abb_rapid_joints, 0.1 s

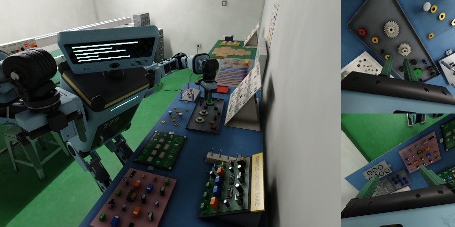R joints 29 123 32 104 130 -105 30, 378 -395 345, 0 0 -100, 0 100 0, 110. L joints 114 94 -70 123 -83 99 -93, 360 463 115, 0 0 -100, -84 54 0, 29. Torso joints 329. Base. Camera 843 -562 682, -51 69 -51, 81 58 -2
T_ROB_R: MoveAbsJ [29.1,123.4,32.2,103.7,130.4,-104.7,29.9], vmax, fine, tool0;
T_ROB_R: g_MoveTo 110.0;
T_ROB_L: MoveAbsJ [113.8,94.1,-70.3,123.0,-83.3,99.3,-93.4], vmax, fine, tool0;
T_ROB_L: g_MoveTo 28.6;
Set_torso [329.0];
Set_base [0.0,0.0,0.0];

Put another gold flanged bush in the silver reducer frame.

T_ROB_L: MoveAbsJ [113.4,88.0,-69.4,121.7,-84.1,100.3,-98.4], vmax, fine, tool0;
Set_base [-0.1,0.1,0.0];
